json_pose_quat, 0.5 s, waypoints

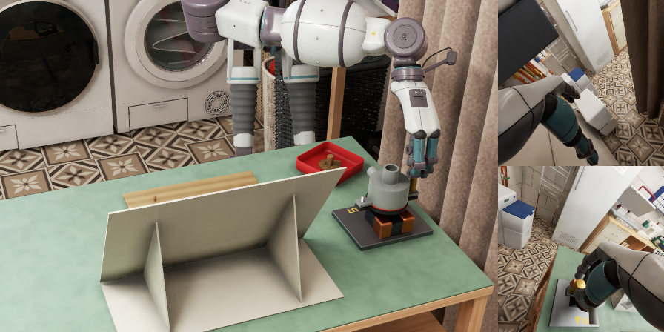R 850 158 142, 0 0 -100, 100 -5 0, 19, tips 20 38 153, 34 78 155, 9 77 154. L 572 776 198, 0 0 -100, -100 0 0, 119, tips 21 13 152, 30 -130 154, 6 -130 154. Camera 2231 -367 1035, -84 11 -53, 11 99 2
{"right": {"position": [0.850, 0.158, 0.142], "rotation": [0.001, 0.724, 0.690, -0.001], "gripper": 0.019, "thumb": [0.020, 0.038, 0.153], "index": [0.034, 0.078, 0.155], "middle": [0.009, 0.077, 0.154]}, "left": {"position": [0.572, 0.776, 0.198], "rotation": [0.000, 0.707, -0.707, 0.000], "gripper": 0.119, "thumb": [0.021, 0.013, 0.152], "index": [0.030, -0.130, 0.154], "middle": [0.006, -0.130, 0.154]}}

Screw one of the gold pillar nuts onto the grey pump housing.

{"right": {"position": [0.850, 0.158, 0.145], "rotation": [0.000, 0.387, 0.922, -0.003], "gripper": 0.025, "thumb": [0.020, 0.036, 0.153], "index": [0.034, 0.082, 0.155], "middle": [0.009, 0.080, 0.154]}, "left": {"position": [0.572, 0.776, 0.199]}}
